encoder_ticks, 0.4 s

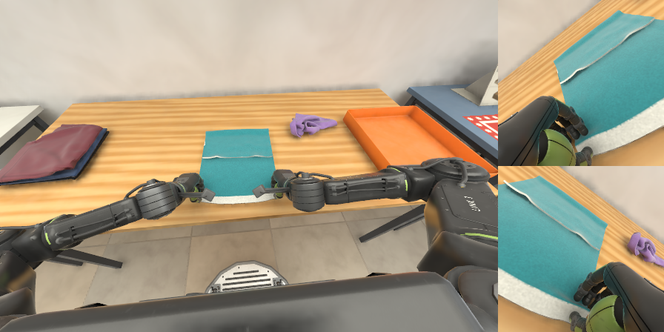R joints 66 48 -94 138 23 -87 98, 372 -124 15, 4 8 -100, 100 -5 4, 16, tips 16 34 122, 21 64 124, 4 66 124, -12 64 122, -28 67 109. L joints 43 51 -68 137 22 -84 75, 382 138 16, 4 -7 -100, -100 5 -4, 17, tips 15 -33 123, 21 -64 124, 4 -67 125, -13 -64 122, -28 -67 109. Torso joints 365. Base. Head -5 52. Camera 95 -6 526, 61 -5 -79, -9 -100 0
2797,2592,974,3614,2313,1058,3160,16,16,34,122,21,64,124,4,66,124,-12,64,122,-28,67,109,2539,2625,1275,3603,2298,1090,2902,17,15,-33,123,21,-64,124,4,-67,125,-13,-64,122,-28,-67,109,365,0,0,2048,1990,2639

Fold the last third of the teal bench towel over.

2794,2592,971,3613,2309,1059,3161,2,17,41,121,21,58,123,4,61,124,-12,61,122,-27,63,109,2536,2625,1272,3602,2294,1092,2904,5,16,-40,122,21,-59,124,4,-63,124,-13,-60,122,-27,-62,109,364,0,0,2048,1990,2639
